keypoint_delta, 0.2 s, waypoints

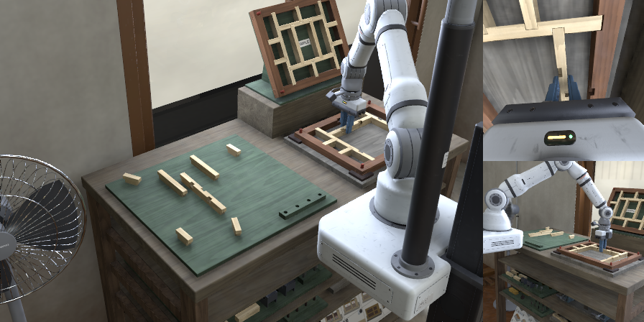R 374 957 1693, 0 100 0, -63 1 78, 15. Camera 996, 1 54 84, 100 -1 0

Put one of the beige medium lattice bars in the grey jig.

R499499500510501489491501512
